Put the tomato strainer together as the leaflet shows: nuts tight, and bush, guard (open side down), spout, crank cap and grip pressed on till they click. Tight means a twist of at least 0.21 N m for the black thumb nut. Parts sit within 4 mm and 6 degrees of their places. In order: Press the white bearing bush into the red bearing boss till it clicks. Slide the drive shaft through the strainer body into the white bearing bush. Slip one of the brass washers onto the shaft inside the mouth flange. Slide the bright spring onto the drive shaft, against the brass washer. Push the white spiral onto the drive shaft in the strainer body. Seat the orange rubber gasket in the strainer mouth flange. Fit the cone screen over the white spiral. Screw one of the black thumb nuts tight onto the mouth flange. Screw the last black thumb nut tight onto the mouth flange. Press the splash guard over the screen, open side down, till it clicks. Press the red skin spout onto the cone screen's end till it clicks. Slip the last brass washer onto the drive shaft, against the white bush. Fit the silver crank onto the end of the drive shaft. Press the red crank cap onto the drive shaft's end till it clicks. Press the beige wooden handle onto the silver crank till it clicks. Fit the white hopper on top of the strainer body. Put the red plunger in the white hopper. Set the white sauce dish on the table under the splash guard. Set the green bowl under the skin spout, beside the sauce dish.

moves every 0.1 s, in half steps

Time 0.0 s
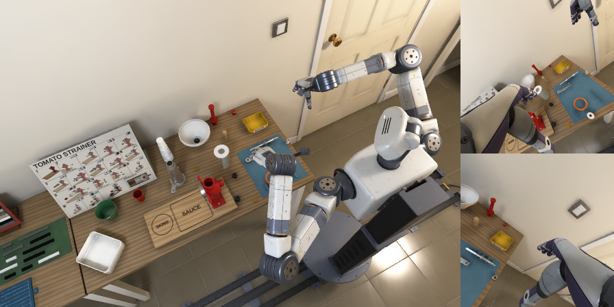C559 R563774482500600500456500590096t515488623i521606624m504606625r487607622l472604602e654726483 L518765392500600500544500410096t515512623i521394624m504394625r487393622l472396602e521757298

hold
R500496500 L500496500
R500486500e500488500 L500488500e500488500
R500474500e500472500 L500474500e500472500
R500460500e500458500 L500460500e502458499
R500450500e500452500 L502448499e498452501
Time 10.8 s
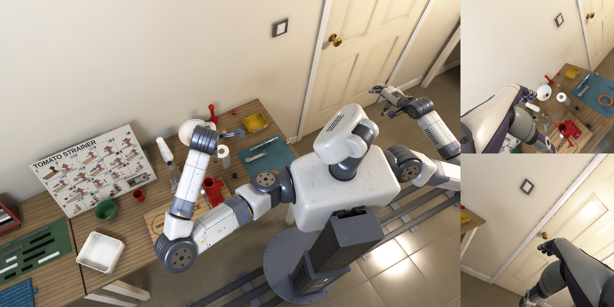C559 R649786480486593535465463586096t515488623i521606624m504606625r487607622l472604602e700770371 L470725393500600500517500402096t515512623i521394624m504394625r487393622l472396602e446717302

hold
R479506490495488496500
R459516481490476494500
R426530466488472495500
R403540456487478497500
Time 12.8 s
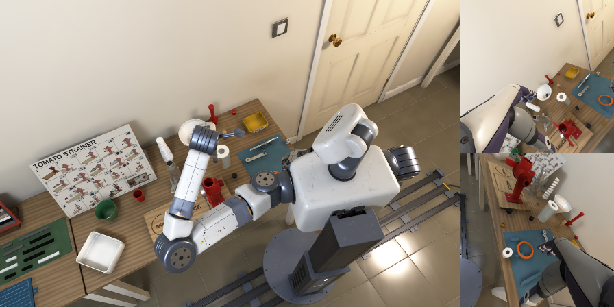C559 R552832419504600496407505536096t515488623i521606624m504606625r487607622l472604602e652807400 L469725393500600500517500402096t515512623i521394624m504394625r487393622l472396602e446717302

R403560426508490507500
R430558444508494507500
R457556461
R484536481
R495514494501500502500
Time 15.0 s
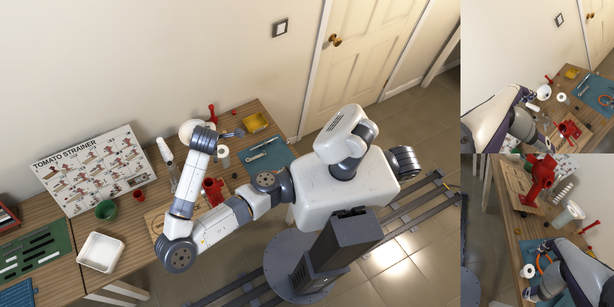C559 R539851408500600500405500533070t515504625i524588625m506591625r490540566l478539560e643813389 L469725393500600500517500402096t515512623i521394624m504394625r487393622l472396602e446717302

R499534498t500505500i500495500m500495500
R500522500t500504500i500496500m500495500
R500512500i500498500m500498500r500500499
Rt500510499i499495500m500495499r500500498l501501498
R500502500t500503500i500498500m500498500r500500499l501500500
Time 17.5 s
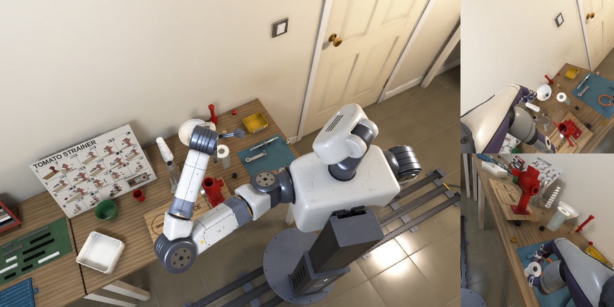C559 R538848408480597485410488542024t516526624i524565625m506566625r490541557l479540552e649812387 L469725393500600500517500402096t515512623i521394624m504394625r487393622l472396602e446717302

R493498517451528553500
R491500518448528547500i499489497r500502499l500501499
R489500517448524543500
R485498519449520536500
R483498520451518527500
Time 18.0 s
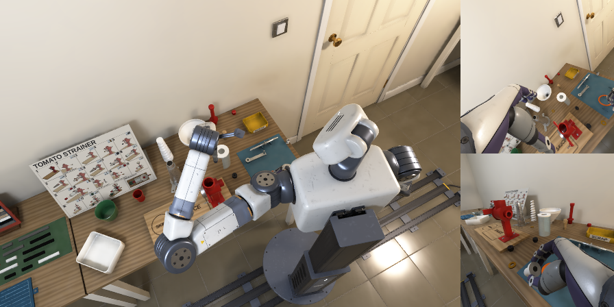C559 R534846411441568457428480567024t516526624i524565625m506566625r490543556l478542551e657808389 L469725393500600500517500402096t515512623i521394624m504394625r487393622l472396602e446717302

R479496520449514519500
R474492520447508514500
R466484526439500504500
R457476531431492497500
R449470536427488488500
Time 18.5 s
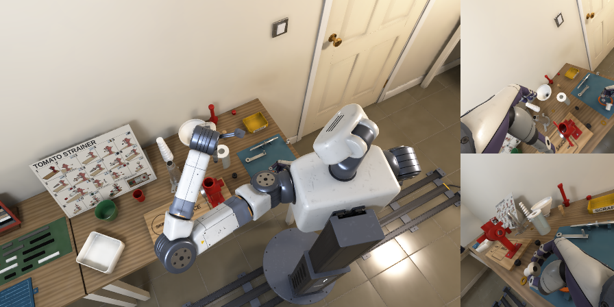C559 R526842416434536434433510573024t516526624i524565625m506566625r490543556l478542551e650808401 L470725393500600500517500402096t515512623i521394624m504394625r487393622l472396602e446717302

R443468534426484482500
R441468530430484478500
R439466525431486475500
R431466515434496473500
R426468505440508470500e430478543
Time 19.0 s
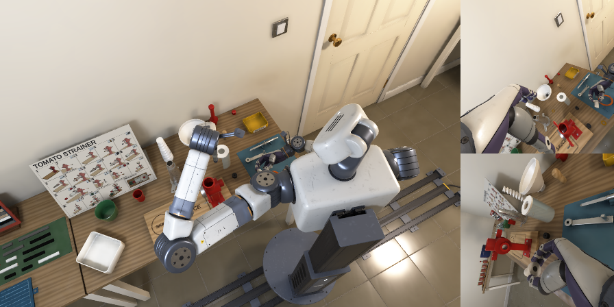C559 R512833423444499417433559544024t516526624i524565625m506566625r490543556l478542551e629804416 L469725393500600500517500402096t515512623i521394624m504394625r487393622l472396602e446717302

R430476491455520474500t500521494m500490497
R440482484472528476500
R451490480483530480500
R461492482489530483500
R468496483494528488500
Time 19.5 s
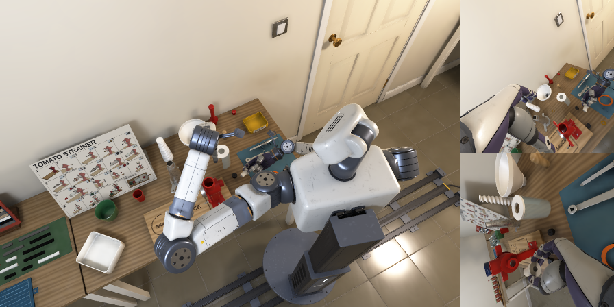C559 R497829420427492432455581538024t514527624i525565625m507566626r490543556l478542551e623802421 L469725393500600500517500402096t515512623i521394624m504394625r487393622l472396602e446717302

R470494482496526488500
R472496481497522490500
R472498481497522490500t503521494m499489496
R468500478497524490500
R463496476497524490500
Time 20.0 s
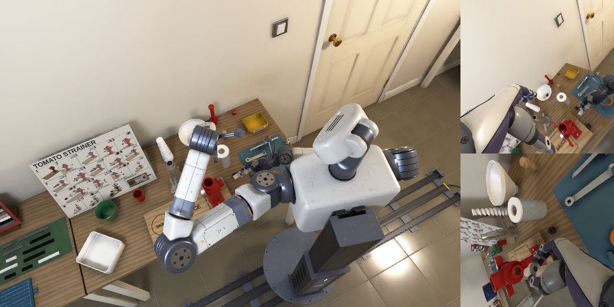C559 R489828416415497448470585544024t515527624i525565625m506566626r490543556l478542551e619803417 L469725393500600500517500402096t515512623i521394624m504394625r487393622l472396602e446717302

R452496473496520493500e456524450
R448498473497514495500
R463500481
R485500492
hold
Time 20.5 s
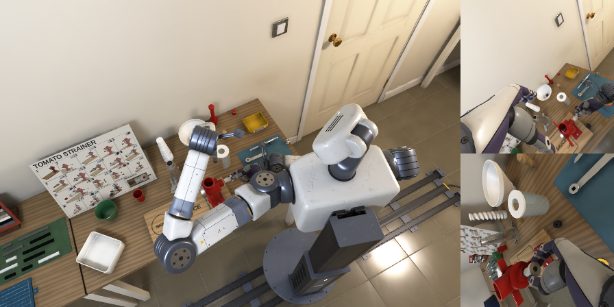C559 R480828411410500457478587545024t515527624i525565625m506566626r490543556l478542551e611807409 L469725393500600500517500402096t515512623i521394624m504394625r487393622l472396602e446717302

hold
hold
R497502499502498499500
R495502498
R493502499501496497500
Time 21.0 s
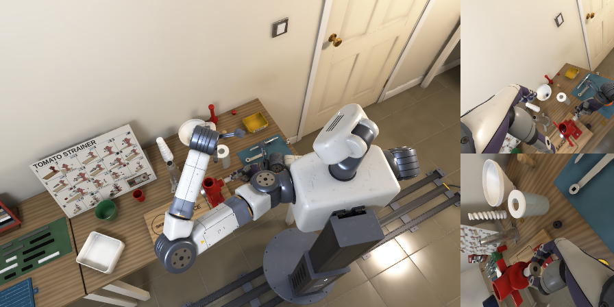C559 R480828411410500456478586545024t515527624i525565625m506566626r490543556l478542551e610807409 L469725393500600500517500402096t515512623i521394624m504394625r487393622l472396602e446717302

R492500497e492492515
R492500497e493490517
R494500497e494490514
R494500497e494490514
R494500497t503521493i497488496m500489495e494492514
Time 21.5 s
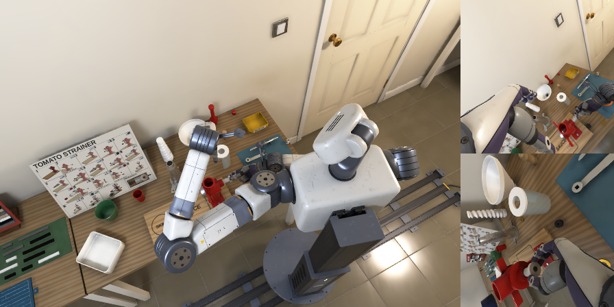C559 R478828410411501455478587545024t515527624i525565625m506566626r490543556l478542551e609805413 L469725393500600500517500402096t515512623i521394624m504394625r487393622l472396602e446717302

R492500497e491492514
R489500497e490490512
R488500495e489490510
R490500494e489490510
R490500494e489492510
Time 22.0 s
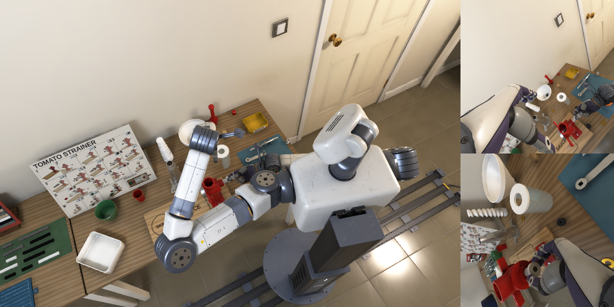C559 R476828409411501455478587545024t516526624i523565625m506565625r490543556l478542551e606802416 L469725393500600500517500402096t515512623i521394624m504394625r487393622l472396602e446717302

R489500492e488492511
R487500493e488492506
R487500493e488496502
R487500493t500521494i499489497m500491497e489498497
R490500494e488500495
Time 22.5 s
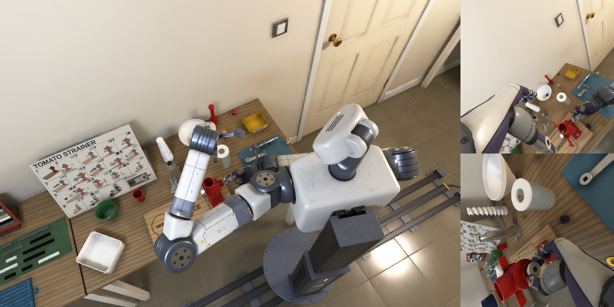C559 R473828408411501455478587545024t516526624i523565625m506565625r490543556l478542551e603801417 L469725393500600500517500402096t515512623i521394624m504394625r487393622l472396602e446717302

R491500496e491500496
Re496500497
hold
hold
hold
Rt501516496i498492498m500492497
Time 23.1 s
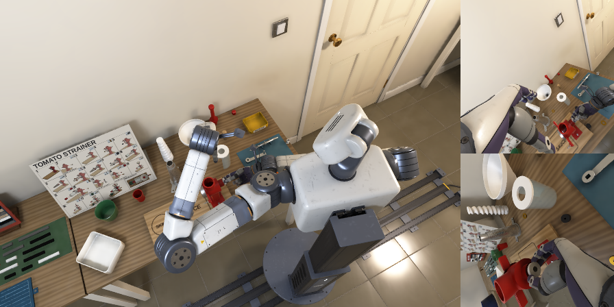C559 R471828407411501455478587545024t515526624i524565625m506566625r490543556l478542551e602801416 L469725393500600500517500402096t515512623i521394624m504394625r487393622l472396602e446717302

Rt500506499i499497499m500497499
Rt500499500i500501500m500501500
Rt500497500i500503500m500503500
Rt500496500i500505500m500505500
Rt500492500i500510500m500509500r500498504l500498504
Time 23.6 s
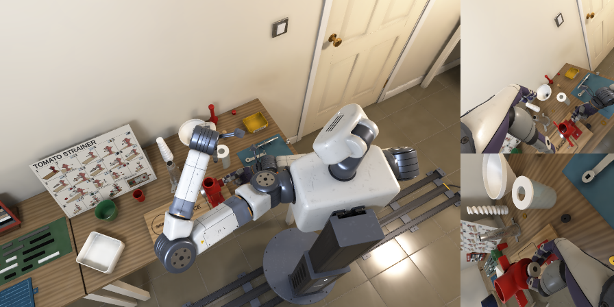C559 R472828407411501455478587545033t515522624i524569625m506570625r490543556l478542551e602801416 L469725393500600500517500402096t515512623i521394624m504394625r487393622l472396602e446717302

Rt500495500i500507500m500507500r500499504l500499503
Rt500498500r500498507l501498506
Rl501500503
Rr500500504l500500503
Rt500499500i500501500r500500502l500500502
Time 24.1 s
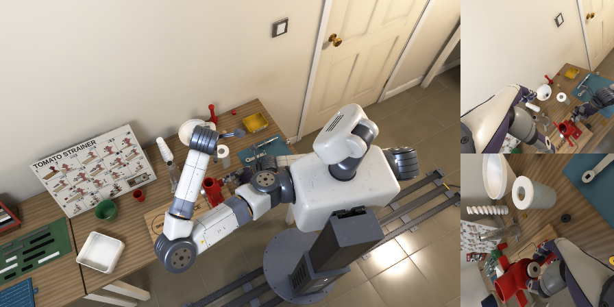C559 R471828407411501455478587545042t515518624i524575625m507576625r490541564l478540557e602801416 L469725393500600500517500402096t515512623i521394624m504394625r487393622l472396602e446717302

R506498503r500500502
R513498507t500501500i500499500
R519500510t500501500i500499500r500500501l500500501
R518502509t500506500i500494500m500494500r500500501l501499501
R514502506t500503500i500498500m500498500
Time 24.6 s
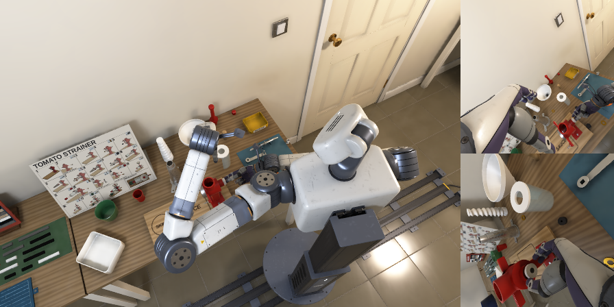C559 R475828409411501455478587545036t515521624i524572626m506573625r490540566l479539559e605801417 L469725393500600500517500402096t515512623i521394624m504394625r487393622l472396602e446717302

R506498503t501512498i499494499m500494498r500500498l501500499
R500498500t500509500i500490500m500490500r500499500l500500501
R497500499t499510500i500488500m500489500r500500501l500500501
Rt499505501i500493500r500500501l500500501
Rt501512497i499494498m499495498r500501499l500500499
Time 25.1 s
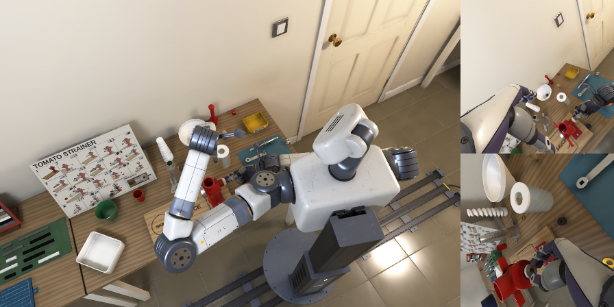C559 R475828409411501455478587545013t515533624i524560625m506561625r490540566l479539560e606801418 L469725393500600500517500402096t515512623i521394624m504394625r487393622l472396602e446717302

Rt500502500i500498500m500497500r500501500l500500499
Rt501507498i500496499m500496499r500500499
Rt502516493i499491497m500491496r500500497l500501498
R497500499t500503499i500498499m500498499r500499500l501500500
R494500497t500508497i499496499m500496499r500500499l500500499
